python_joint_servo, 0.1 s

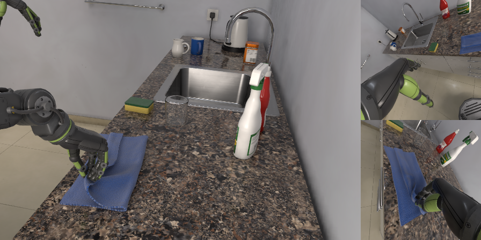R joints 37 104 -48 125 78 -42 27, 379 -401 61, -1 0 -100, 99 12 -1, 0, tips 18 40 125, 22 55 127, 3 47 125, -13 47 122, -28 49 110. L joints 127 31 -81 123 95 -98 92, 350 58 286, 0 0 -100, -100 0 0, 96, tips 15 12 123, 21 -106 124, 4 -106 125, -13 -107 122, -28 -104 102. Torso joints 422. Camera 189 -991 504, 54 71 -45, 81 -58 6
right.servo_j([0.647, 1.821, -0.829, 2.189, 1.356, -0.726, 0.471])
right.gripper.move(0.000)
right.move_thumb(0.018, 0.040, 0.125)
right.move_index(0.022, 0.055, 0.127)
right.move_middle(0.003, 0.047, 0.125)
right.move_ring(-0.013, 0.047, 0.122)
right.move_little(-0.028, 0.049, 0.110)
left.servo_j([2.219, 0.540, -1.407, 2.144, 1.661, -1.708, 1.611])
left.gripper.move(0.096)
left.move_thumb(0.015, 0.012, 0.123)
left.move_index(0.021, -0.106, 0.124)
left.move_middle(0.004, -0.106, 0.125)
left.move_ring(-0.013, -0.107, 0.122)
left.move_little(-0.028, -0.104, 0.102)
torso.move(0.422)

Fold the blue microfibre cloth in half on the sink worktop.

right.servo_j([0.634, 1.826, -0.865, 2.201, 1.316, -0.688, 0.496])
right.move_thumb(0.021, 0.082, 0.100)
right.move_index(0.018, 0.027, 0.114)
right.move_middle(0.006, 0.035, 0.118)
left.servo_j([2.219, 0.540, -1.407, 2.145, 1.661, -1.708, 1.611])
